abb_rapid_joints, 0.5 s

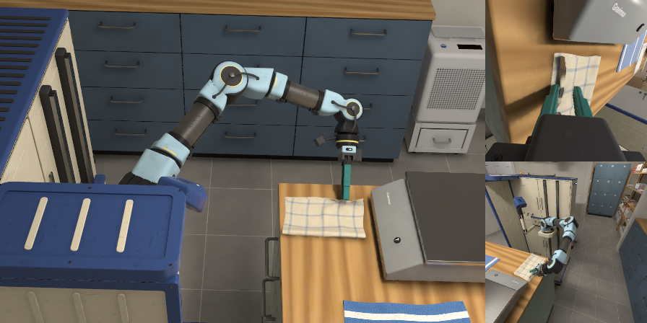R joints 27 68 -64 77 11 76 12, 311 -676 927, -75 2 -66, -66 1 75, 21. Torso joints 629. Camera -980 -383 2242, 73 0 -68, 2 -100 2
MoveAbsJ [27.1,68.3,-63.9,76.6,10.8,76.5,12.0], vmax, fine, tool0;
g_MoveTo 21.3;
Set_torso [629.3];

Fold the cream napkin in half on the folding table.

MoveAbsJ [27.1,65.5,-64.2,74.1,10.3,79.9,11.4], vmax, fine, tool0;
g_MoveTo 79.8;
